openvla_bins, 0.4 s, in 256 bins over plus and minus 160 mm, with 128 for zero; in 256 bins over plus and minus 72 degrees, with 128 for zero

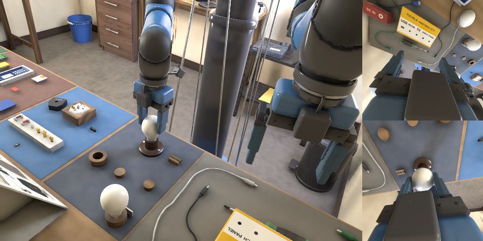R -80 8 769, -9 80 60, -82 -40 41, 55. L 158 63 421, -9 80 60, -95 -25 19, 94. Base. Camera 570, 9 -80 -60

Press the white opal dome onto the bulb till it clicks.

128 124 126 128 129 129 208 128 128 128 128 128 128 255 128 128 128
